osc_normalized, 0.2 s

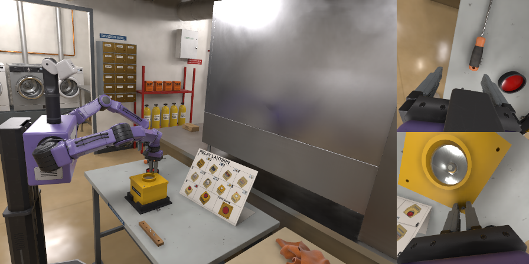R 539 51 150, 0 0 -100, -86 51 0, 17. L 538 521 92, 0 0 -100, 41 -91 0, 94. Base. Camera 300 -1344 809, 32 90 -28, 95 -31 8

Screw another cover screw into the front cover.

[0.000, 0.003, 0.001, 0.000, 0.001, 0.634, 0.64, 0.000, 0.000, 0.000, 0.000, 0.000, 0.000, -1.00, 0.000, 0.000, 0.000]
